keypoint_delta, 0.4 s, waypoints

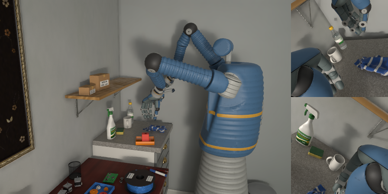R 110 521 2088, 0 100 0, -96 0 27, 0, tips 26 73 194, 37 87 199, 7 83 197, -22 84 194. L 56 559 1841, 0 100 0, 57 0 -82, 41, tips 27 -41 198, 37 -108 199, 7 -108 199, -22 -109 194. Camera 1637, 0 21 98, 100 0 0

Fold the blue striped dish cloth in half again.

R499511500t502514495i500487495m500499499r500501500 L499511500498500503503500496t500499500r500500500
